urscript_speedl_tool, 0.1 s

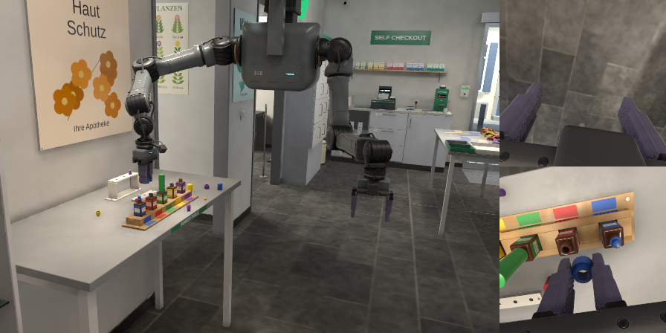R -384 433 1493, 0 100 1, -34 1 -94, 25. L 399 448 1217, 0 100 0, -96 0 29, 94. Base. Camera 1473, 1 24 97, 100 -3 0

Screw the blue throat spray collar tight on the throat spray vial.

speedl(in_tool([-0.001, 0.139, 0.094, -0.04, 0.00, -0.23]), a=5) # right
rq_move(254) # right
speedl(in_tool([0.000, 0.000, 0.000, 0.00, 0.00, 0.00]), a=5) # left
rq_move(0) # left
set_base([0.000, 0.000, 0.00])
